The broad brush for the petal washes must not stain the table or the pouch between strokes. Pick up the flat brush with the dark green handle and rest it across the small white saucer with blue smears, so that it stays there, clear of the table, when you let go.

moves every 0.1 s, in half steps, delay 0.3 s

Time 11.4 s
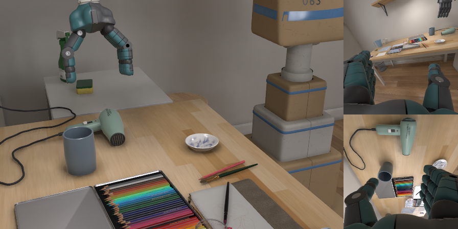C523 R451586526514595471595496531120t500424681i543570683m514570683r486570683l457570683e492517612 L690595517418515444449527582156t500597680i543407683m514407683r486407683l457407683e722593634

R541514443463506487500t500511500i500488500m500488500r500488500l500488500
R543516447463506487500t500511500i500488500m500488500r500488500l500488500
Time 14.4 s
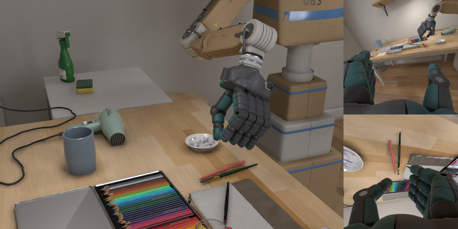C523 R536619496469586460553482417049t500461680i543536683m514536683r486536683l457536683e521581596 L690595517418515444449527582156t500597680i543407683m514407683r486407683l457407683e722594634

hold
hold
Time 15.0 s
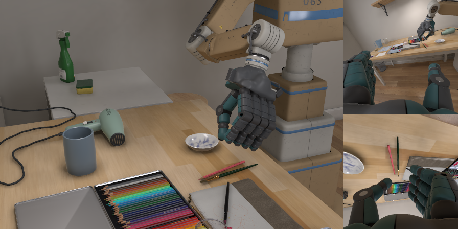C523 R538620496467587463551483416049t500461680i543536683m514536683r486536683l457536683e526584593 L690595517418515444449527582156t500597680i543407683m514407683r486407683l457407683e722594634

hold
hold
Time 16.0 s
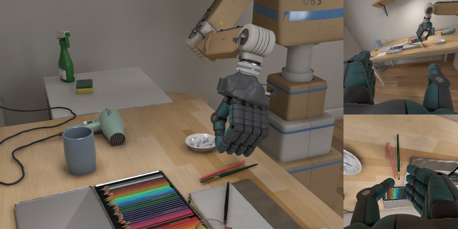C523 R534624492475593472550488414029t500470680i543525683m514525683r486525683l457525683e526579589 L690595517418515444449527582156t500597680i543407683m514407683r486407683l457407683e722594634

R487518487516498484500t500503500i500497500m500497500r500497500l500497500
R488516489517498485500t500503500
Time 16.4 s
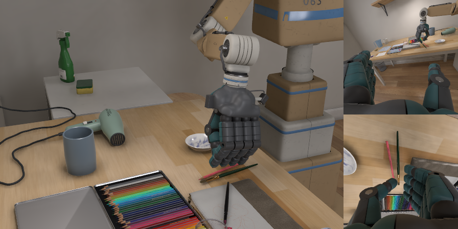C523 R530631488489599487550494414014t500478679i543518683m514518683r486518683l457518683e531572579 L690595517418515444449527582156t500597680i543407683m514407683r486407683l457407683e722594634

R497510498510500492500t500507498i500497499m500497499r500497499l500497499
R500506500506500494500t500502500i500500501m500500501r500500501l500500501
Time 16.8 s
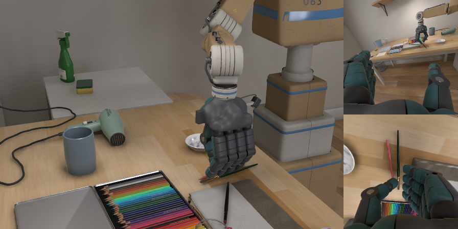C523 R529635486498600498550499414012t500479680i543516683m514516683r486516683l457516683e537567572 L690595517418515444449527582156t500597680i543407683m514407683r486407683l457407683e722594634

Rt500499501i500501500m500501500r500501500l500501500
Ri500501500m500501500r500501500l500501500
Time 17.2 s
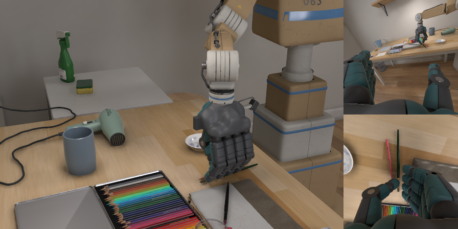C523 R529637486501600501551500414004t500484678i543514683m514514683r486514683l457514683e540563568 L690595517418515444449527582156t500597680i543407683m514407683r486407683l457407683e722594634

R503496507
R504500508
R506502509499498502500
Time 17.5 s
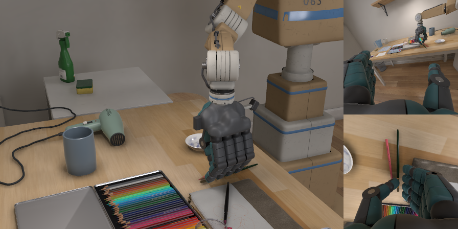C523 R529637486500600500551500414008t500482680i543515683m514515683r486515683l457515683e540563568 L690595517418515444449527582156t500597680i543407683m514407683r486407683l457407683e722594634

R504504508
R504504508
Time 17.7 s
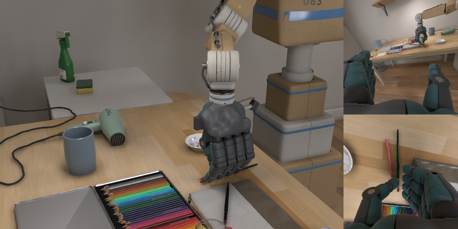C523 R529637486500600500551500414008t500482680i543516683m514516683r486516683l457516683e540563568 L690595517418515444449527582156t500597680i543407683m514407683r486407683l457407683e722594634

R503506509
R503506507
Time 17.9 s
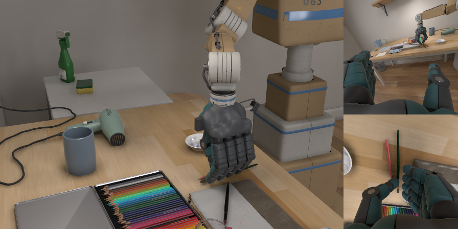C523 R529638486500600500552500414008t500482680i543516683m514516683r486516683l457516683e540564569 L690595517418515444449527582156t500597680i543407683m514407683r486407683l457407683e722594634

R501504506
R501504506
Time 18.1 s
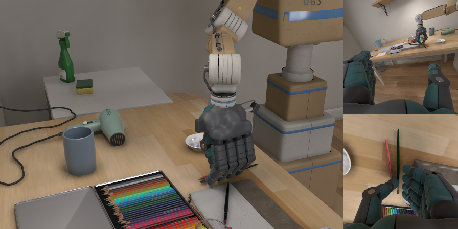C523 R529639486499600500552500414008t500482680i543516683m514516683r486516683l457516683e541565569 L690595517418515444449527582156t500597680i543407683m514407683r486407683l457407683e722594634

R503504507
R503494507
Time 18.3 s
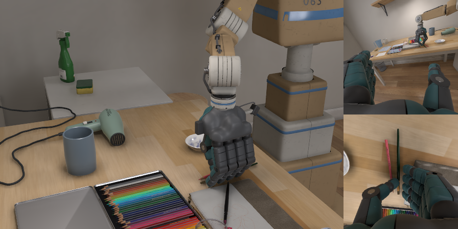C523 R529641486500600500552500414008t500482680i543516683m514516683r486516683l457516683e541565569 L690595517418515444449527582156t500597680i543407683m514407683r486407683l457407683e722594634

Rt500499501
hold
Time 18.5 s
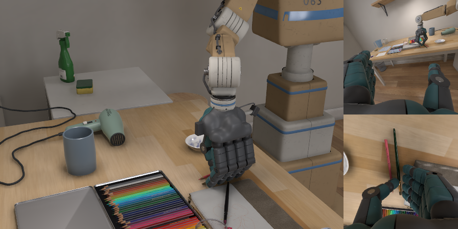C523 R529641486499600500552501414008t500482680i543516683m514516683r486516683l457516683e541565568 L690595517418515444449527582156t500597680i543407683m514407683r486407683l457407683e722594634

hold
hold
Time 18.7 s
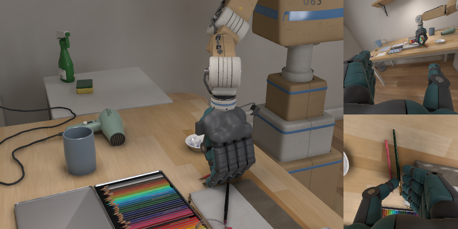C523 R529641486499600500552501414008t500482680i543516683m514516683r486516683l457516683e541565568 L690595517418515444449527582156t500597680i543407683m514407683r486407683l457407683e722594634

hold
Rt500504500i500496500m500496500r500496500l500496500
Rt500505500
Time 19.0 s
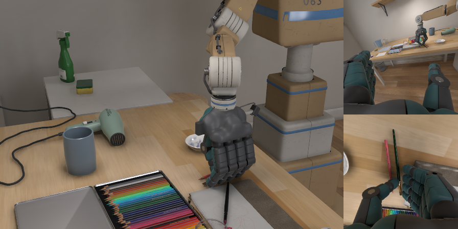C523 R529641486500600500552500414008t500482680i543516683m514516683r486516683l457516683e541565569 L690595517418515444449527582156t500597680i543407683m514407683r486407683l457407683e722594634

Rt500505500i500496500m500496500r500496500l500496500
Rt500505500i500496500m500496500r500496500l500496500
Rt500505500i500496500m500496500r500496500l500496500
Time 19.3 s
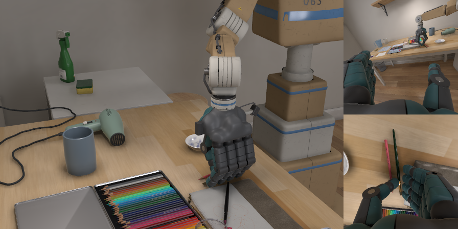C523 R529641486500600500552500414007t500482680i543515683m514515683r486515683l457515683e541565569 L690595517418515444449527582156t500597680i543407683m514407683r486407683l457407683e722594634

R501500506498502499500t500501499i500501500m500501500r500501500l500501500
R504502505t500503499i500499500m500499500r500499500l500499500
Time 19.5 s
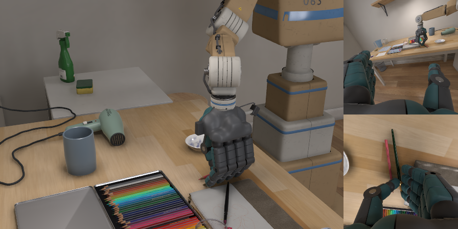C523 R529641486499600500552501414002t500485680i543512683m514512683r486512683l457512683e541565569 L690595517418515444449527582156t500597680i543407683m514407683r486407683l457407683e722594634

R509504508
R521502512i500499500m500499500r500499500l500499500
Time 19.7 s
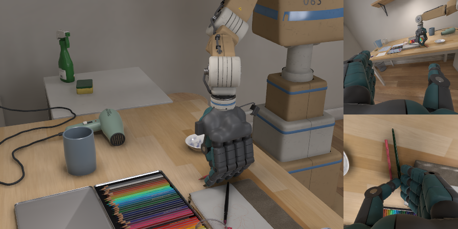C523 R529641486499600500552501414000t500487680i543510683m514510683r486510683l457510683e541565569 L690595517418515444449527582156t500597680i543407683m514407683r486407683l457407683e722594634

R533502515
R544502520
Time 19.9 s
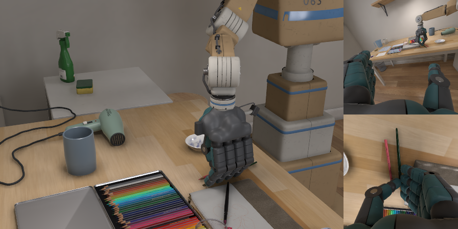C523 R529641486500600500551500414000t500488680i543510683m514510683r486510683l457510683e541565569 L690595517418515444449527582156t500597680i543407683m514407683r486407683l457407683e722594634

R552502527
R555502532
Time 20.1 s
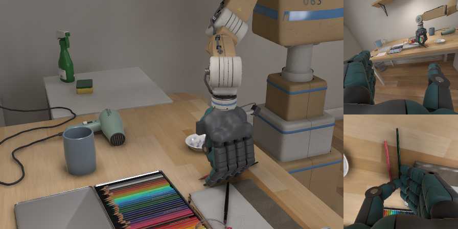C523 R531641487500600500551500414000t500489680i543509683m514509683r486509683l457509683e541566570 L690595517418515444449527582156t500597680i543407683m514407683r486407683l457407683e722594634

R558502536
R558502539
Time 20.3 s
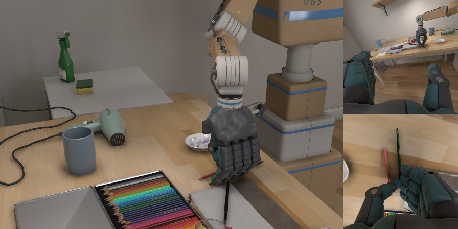C523 R535641488499600499551500414000t500489679i543509683m514509683r486509683l457509683e540569572 L690595517418515444449527582156t500597680i543407683m514407683r486407683l457407683e722594634

R555502537
R552502534
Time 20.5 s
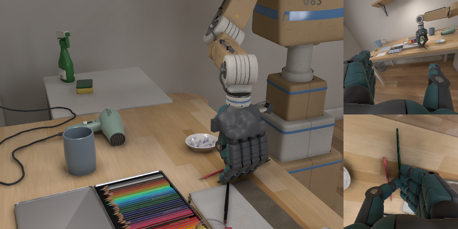C523 R540641491499600499551499414000t500489679i543509683m514509683r486509683l457509683e539573575 L690595517418515444449527582156t500597680i543407683m514407683r486407683l457407683e722594634

R544502532
R535500526
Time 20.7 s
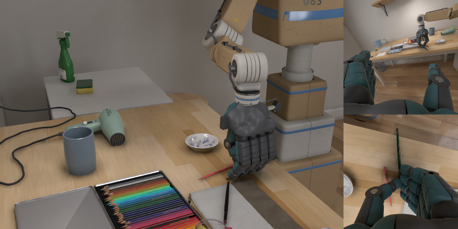C523 R547641494499600499551499414000t500489679i543509683m514509683r486509683l457509683e539577578 L690595517418515444449527582156t500597680i543407683m514407683r486407683l457407683e722594634

R525500519
R516498513501498498500
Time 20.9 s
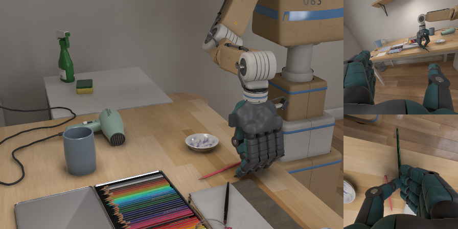C523 R552641497499600499551499414000t500489679i543509683m514509683r486509683l457509683e539580580 L690595517418515444449527582156t500597680i543407683m514407683r486407683l457407683e722594634

R509490508498494496500
R508484513490492493500t500499500i500501500m500501500r500501500l500501500
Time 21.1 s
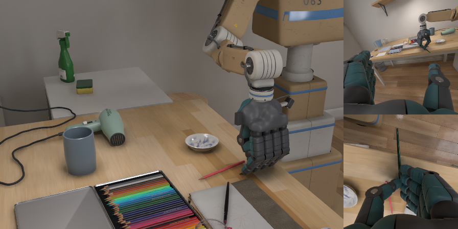C523 R556641500500600499551499414000t500489679i543509683m514509683r486509683l457509683e540582582 L690595517418515444449527582156t500597680i543407683m514407683r486407683l457407683e722594634

R514484522479496488500t500498500i500502500m500502500r500502500l500502500
R525488534471500483500t500492500i500507500m500507500r500507500l500507500
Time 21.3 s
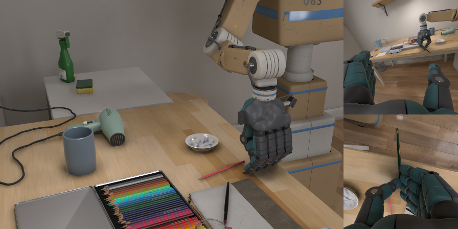C523 R557641501500600499552499414000t500489679i543509683m514509683r486509683l457509683e540583582 L690595517418515444449527582156t500597680i543407683m514407683r486407683l457407683e722594634

R538490544467500481500t500490500i500508500m500508500r500508500l500508500
R547492548467500481500
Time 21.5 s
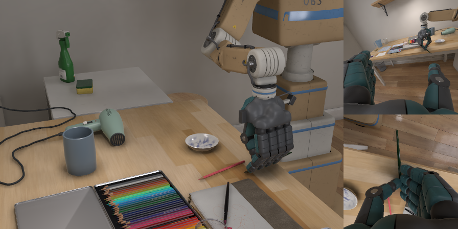C523 R558640501502600496554495416000t500489680i543510683m514510683r486510683l457510683e537583585 L690595516418515444449526582156t500597680i543407683m514407683r486407683l457407683e722594634

R550496551467502481500t500494501i500504500m500504500r500504500l500504500
R549502545467502481500
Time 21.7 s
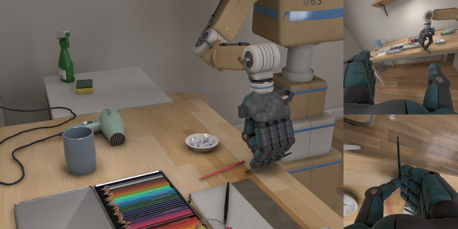C523 R561639504508599485554483417000t500487680i543512683m514512683r486512683l457512683e530586593 L690595517418515444449527582156t500597680i543407683m514407683r486407683l457407683e722594634

R544514534466500479500
R536522522469500482500
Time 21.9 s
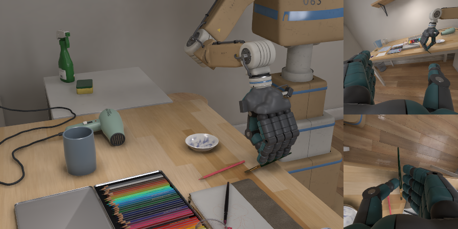C523 R566638509514595473552470420010t500482680i543517683m514517683r486517683l457517683e524588602 L690595517418515444449527582156t500597680i543407683m514407683r486407683l457407683e722594634

R523516513477500484500
R511508505483500489500
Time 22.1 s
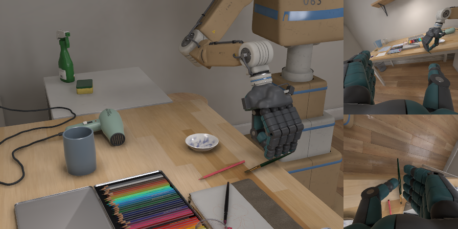C523 R571638514520590461549457424013t500479680i543519683m514519683r486519683l457519683e520591612 L690595517418515444449527582156t500597680i543407683m514407683r486407683l457407683e722593634

R506506499490500493500
R505506496
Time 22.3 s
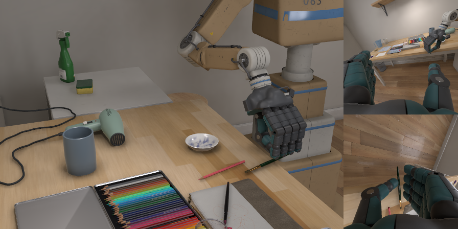C523 R575641516526583451546445430014t500479680i543519683m514519683r486519683l457519683e520594622 L690595517418515444449527582156t500597680i543407683m514407683r486407683l457407683e722593634

hold
R502498501
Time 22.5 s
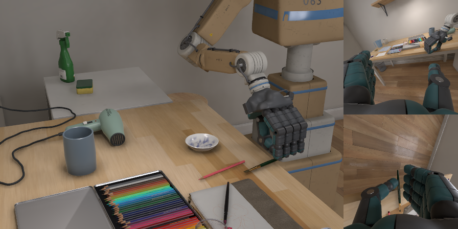C523 R577643516530578445543438434014t500479680i543519683m514519683r486519683l457519683e520596627 L690595517418515444449527582156t500597680i543407683m514407683r486407683l457407683e722593634

hold
hold
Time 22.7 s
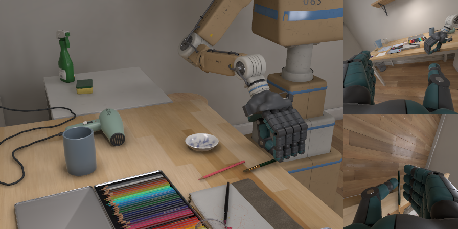C523 R577643516531577445542437435015t500479680i543519683m514519683r486519683l457519683e521597627 L690595517418515444449527582156t500597680i543407683m514407683r486407683l457407683e722593634

R501500503t500505500i500496500m500496500r500496500l500496500
R500502500
Rt500505500i500496500m500496500r500496500l500496500
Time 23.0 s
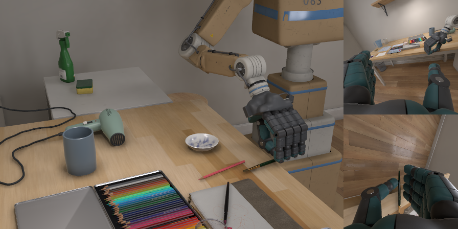C523 R577644515531577445542437435015t500479680i543519683m514519683r486519683l457519683e521597627 L690595517418515444449527582156t500597680i543407683m514407683r486407683l457407683e722593634

Rt500505500i500496500m500496500r500496500l500496500
R501496503t500505500i500496500m500496500r500496500l500496500
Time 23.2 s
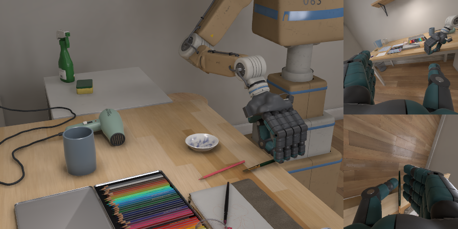C523 R577644515531578445542437435010t500481680i543516683m514516683r486516683l457516683e521597627 L690595517418515444449527582156t500597680i543407683m514407683r486407683l457407683e722593634

Rt500505500i500496500m500496500r500496500l500496500
Rt500500499i500495500m500501500r500501500l500495500
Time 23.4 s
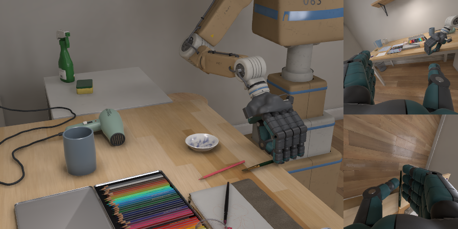C523 R577644515531578445542437435006t500483680i543515683m514515683r486515683l457515683e522597627 L690595517418515444449527582156t500597680i543407683m514407683r486407683l457407683e722593634

Ri500495500m500501500r500501500l500501500
Rt500504498i500499499m500499499r500499499l500499499
